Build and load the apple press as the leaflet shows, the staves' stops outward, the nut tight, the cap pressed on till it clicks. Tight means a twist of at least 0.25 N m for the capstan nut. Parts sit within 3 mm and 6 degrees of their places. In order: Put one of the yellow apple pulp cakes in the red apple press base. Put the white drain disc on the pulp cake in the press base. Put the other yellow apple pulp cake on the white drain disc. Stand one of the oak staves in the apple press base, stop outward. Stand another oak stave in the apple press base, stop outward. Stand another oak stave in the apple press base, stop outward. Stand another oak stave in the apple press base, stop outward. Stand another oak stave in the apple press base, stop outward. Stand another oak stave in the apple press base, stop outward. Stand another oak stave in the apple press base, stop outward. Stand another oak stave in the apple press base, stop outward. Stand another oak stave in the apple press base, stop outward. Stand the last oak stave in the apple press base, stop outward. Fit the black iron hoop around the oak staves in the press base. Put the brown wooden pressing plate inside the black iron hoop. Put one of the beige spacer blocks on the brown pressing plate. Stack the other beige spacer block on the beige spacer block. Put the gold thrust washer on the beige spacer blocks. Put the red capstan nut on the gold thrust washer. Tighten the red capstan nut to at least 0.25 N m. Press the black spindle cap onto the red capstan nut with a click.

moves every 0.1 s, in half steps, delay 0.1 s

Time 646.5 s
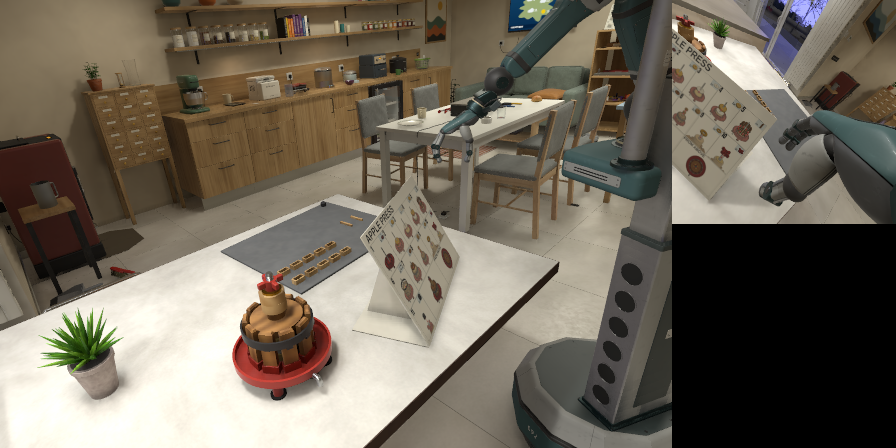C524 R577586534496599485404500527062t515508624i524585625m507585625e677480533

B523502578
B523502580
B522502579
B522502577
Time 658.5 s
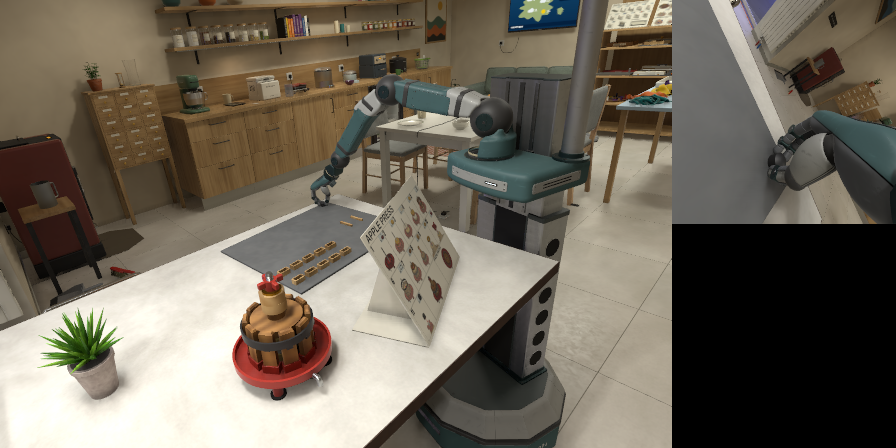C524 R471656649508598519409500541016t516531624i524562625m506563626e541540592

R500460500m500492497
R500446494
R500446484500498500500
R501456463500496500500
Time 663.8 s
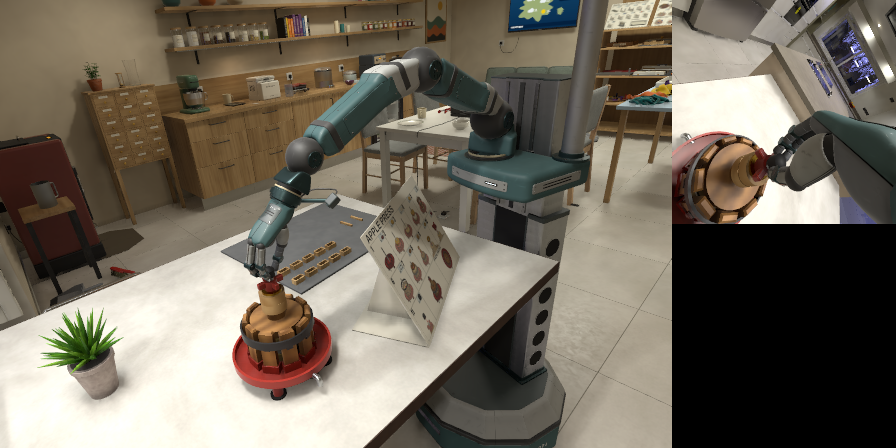C524 R455600423484598510438498422016t514530624i523561625m507562625e545519493

Rt502517495i499493498m499491496
Rt502519494m499490496
Rt503520493i499492498
hold
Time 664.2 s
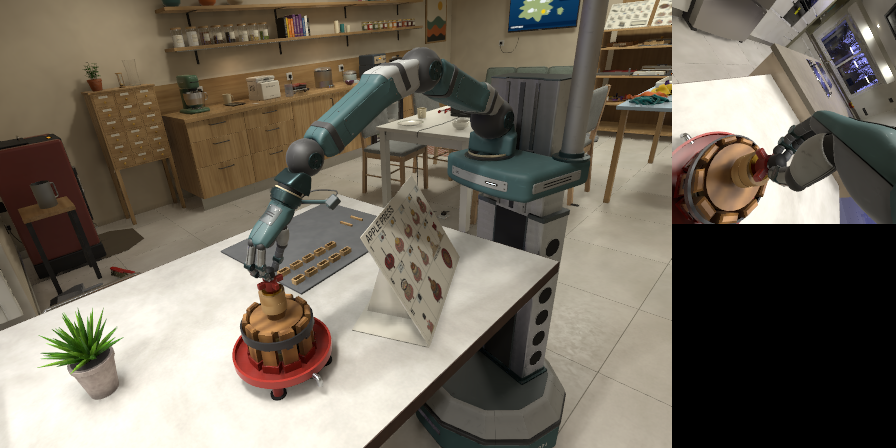C524 R455601423483598510438497422016t514531624i524561625m506562625e545519493

R500504500t503520494
R500498500
R500494500
R500494500
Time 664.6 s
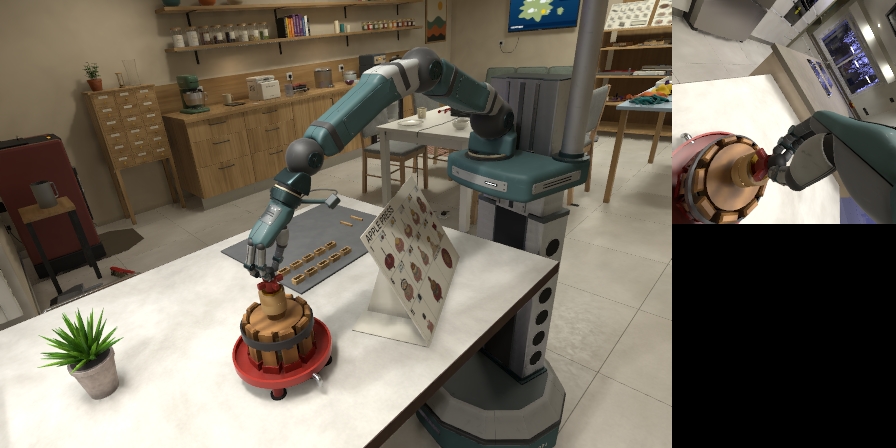C524 R456600423484598511438498422016t515531624i524561625m506563625e545519493

R499494501t502514496i498494498m500492497
Rt502516495m500491496
Rt502518494i498492497m500490495
Rt502520493m499489495
Rt502515496i499493498m499492497
R500496500t501505499i500498500m500497499
R500498500t500499500i500501500m501501500
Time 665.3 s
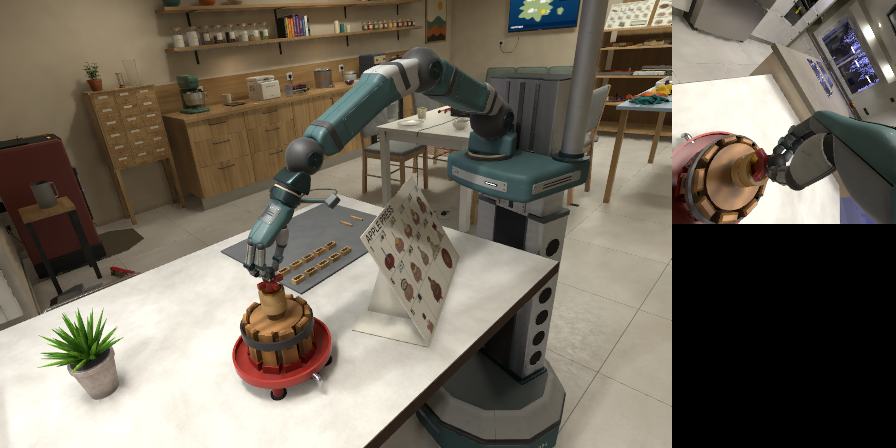C524 R455600423484598511438498422017t515530625i524562625m506563626e545519493

Rt500497500i500504500m501503500
R501496501t500496500i500506500m500505500
R501480501t500489499i500513500m500512499
R504462501t500491500i500509500m500509500
R511450502t500494500
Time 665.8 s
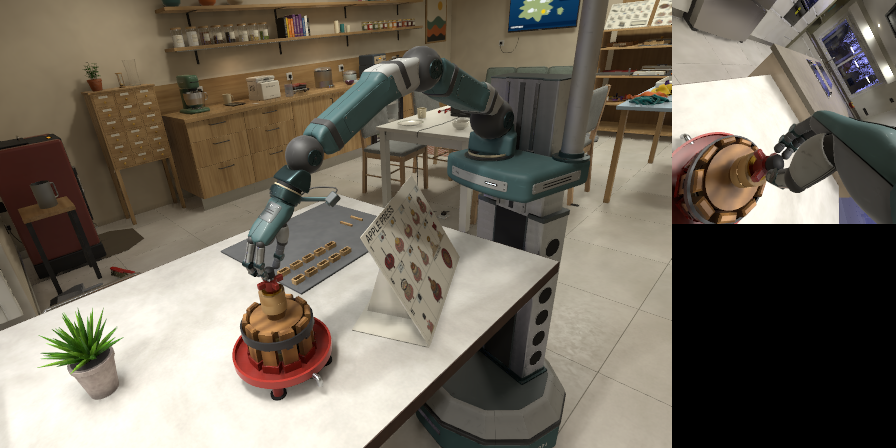C524 R456598423483598510438498422029t515525625i524568625m507569626e546518493

R519444509
R533446524
R545446540
R554444551
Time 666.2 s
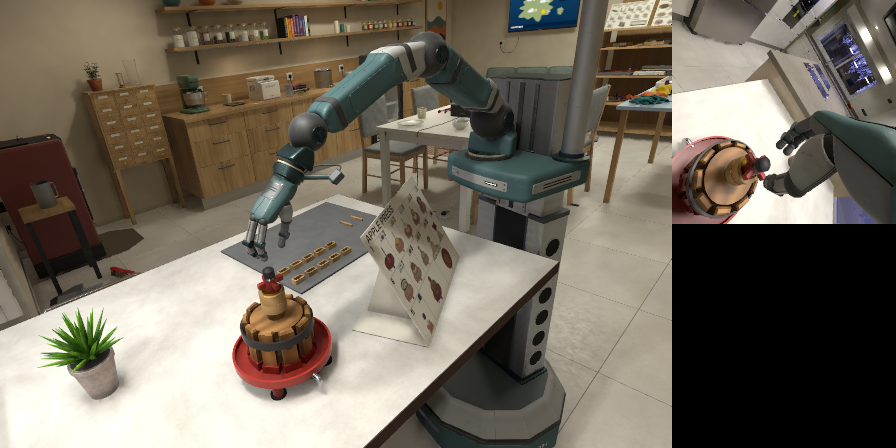C524 R460587425483598510438498422040t515519625i524574625m507575626e550510496

R556444552
R548454542
R533468529
R515486516
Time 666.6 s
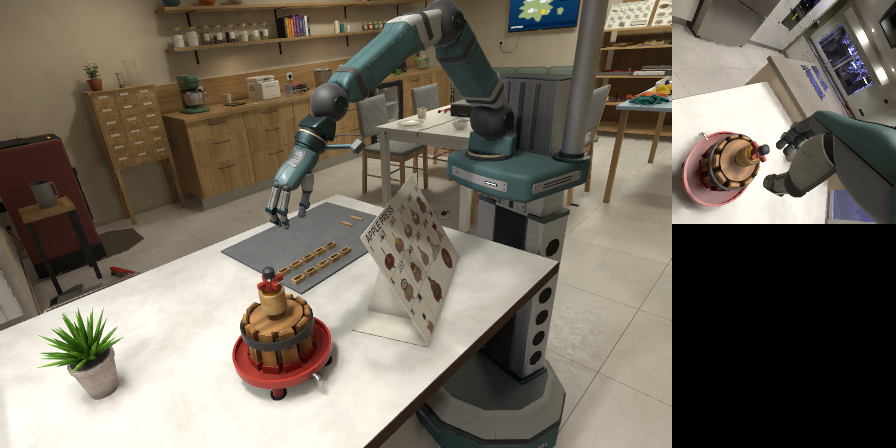C524 R471576435483598510438497422040t515519625i524574625m507575626e561495505

R503496505
hold
R500500500
hold
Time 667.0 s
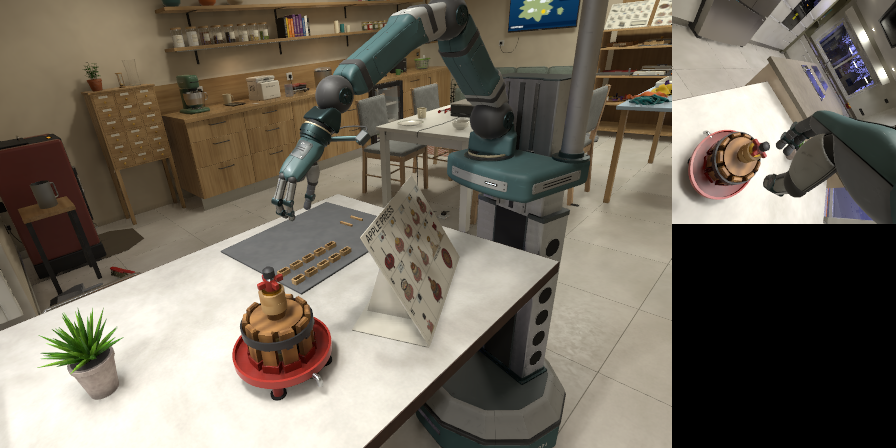C524 R473574437483598511438498422040t515519625i524574625m507575626e563493506

hold
hold
hold
hold
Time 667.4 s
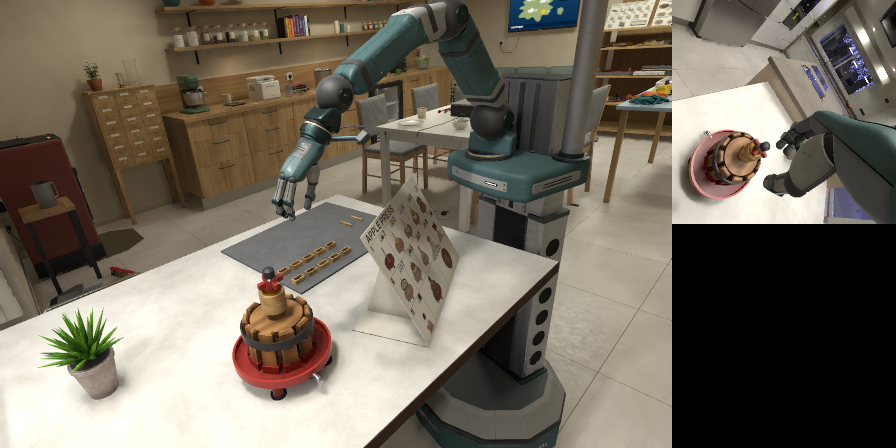C524 R473574437484598511438498422040t515519625i524574625m507575626e563493506

hold
hold
hold
hold
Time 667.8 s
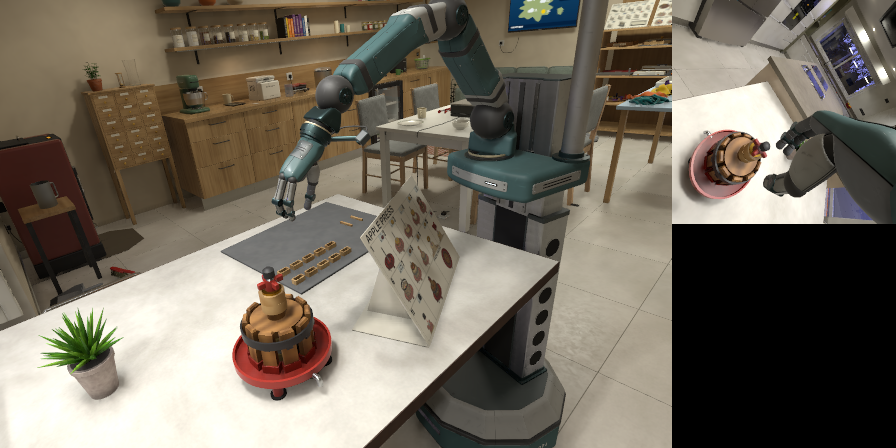C524 R473574437484598511438498422040t515519625i524574625m507575626e563493506

done
